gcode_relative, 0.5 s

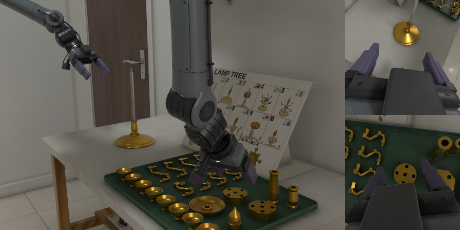R 259 -518 72, 66 12 -74, 18 -98 0, 76. L 362 238 238, 16 -75 -64, -98 -21 0, 94. Base. Camera -458 -1063 450, 66 71 -25, 73 -69 -2

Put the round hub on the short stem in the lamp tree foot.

T1 G91 G1 X0.5 Y0.5 Z-36.1
